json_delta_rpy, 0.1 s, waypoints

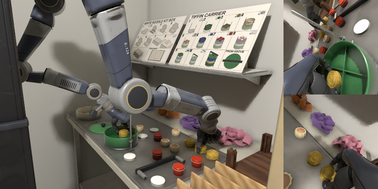R 542 -165 828, -6 16 -98, 94 35 0, 26, tips 15 18 125, 15 75 125, 6 43 74, -10 40 66, -21 39 60. L 334 119 841, 23 24 -94, -71 70 0, 30, tips 15 -16 124, 15 -77 125, 6 -45 63, -10 -42 56, -22 -42 51. Base. Camera -103 -690 1240, 54 81 -23, 83 -55 0

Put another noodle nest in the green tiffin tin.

{"right": {"position": {"x": -0.3, "y": 0.6, "z": 0.6}, "rotation": {"roll": 0.0, "pitch": -0.1, "yaw": -0.6}, "grip": 0.26, "thumb": {"thumb_x": 0.0, "thumb_y": -1.2, "thumb_z": -0.1}, "index": {"index_x": 0.0, "index_y": -0.5, "index_z": -0.1}, "middle": {"middle_x": 0.0, "middle_y": 0.0, "middle_z": 0.1}, "ring": {"ring_x": 0.0, "ring_y": 0.0, "ring_z": 0.1}, "little": {"little_x": 0.2, "little_y": 0.0, "little_z": 0.1}}, "left": {"position": {"x": 0.3, "y": -0.3, "z": 5.4}, "grip": 0.34, "thumb": {"thumb_x": 0.1, "thumb_y": 2.0, "thumb_z": -0.1}, "index": {"index_x": 0.0, "index_y": -2.0, "index_z": 0.0}, "middle": {"middle_x": 0.0, "middle_y": -0.1, "middle_z": 0.0}, "ring": {"ring_x": 0.0, "ring_y": 0.0, "ring_z": 1.0}, "little": {"little_x": 0.7, "little_y": 1.0, "little_z": 0.7}}, "base": {"forward": 0.5, "left": -0.3, "turn_left": 0.0}}
